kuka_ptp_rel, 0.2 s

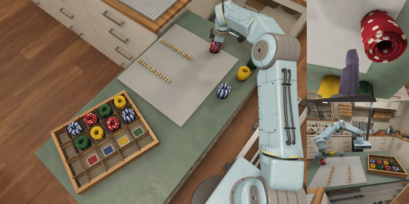R joints 54 63 21 58 -42 73 -82, 540 -476 79, 0 0 -100, 48 -88 1, 65. Torso joints 528. Base. Camera 259 210 910, 34 -29 -89, -75 -66 -7

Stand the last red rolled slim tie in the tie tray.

PTP_REL {A1 -0.11, A2 1.07, A3 -0.16, A4 -0.95, A5 -0.01, A6 -0.22, A7 -0.16}
